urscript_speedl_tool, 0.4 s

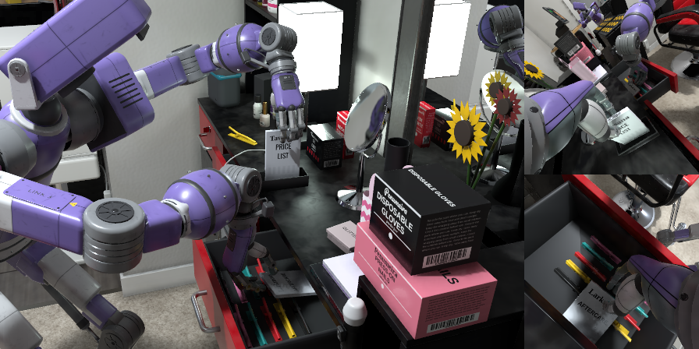R 12 742 919, 60 78 18, -66 61 -43, 24, tips 15 28 124, 21 67 126, 4 66 125, -13 66 121. L 52 533 1187, 1 100 1, -23 -1 97, 21, tips 15 -29 124, 21 -64 125, 4 -65 125, -13 -65 121. Camera 797, 0 47 88, 100 -1 0

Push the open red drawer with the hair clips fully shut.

speedl(in_tool([0.000, -0.003, -0.039, 0.00, 0.00, 0.00]), a=5) # right
rq_move(194) # right
set_thumb([0.000, 0.000, 0.000]) # right
set_index([0.000, -0.003, 0.000]) # right
set_middle([0.000, 0.000, 0.000]) # right
set_ring([0.000, 0.000, 0.000]) # right
speedl(in_tool([0.000, 0.000, 0.000, 0.00, 0.00, 0.00]), a=5) # left
rq_move(201) # left
set_thumb([0.000, 0.000, 0.000]) # left
set_index([0.000, 0.000, 0.000]) # left
set_middle([0.000, 0.000, 0.000]) # left
set_ring([0.000, 0.000, 0.000]) # left
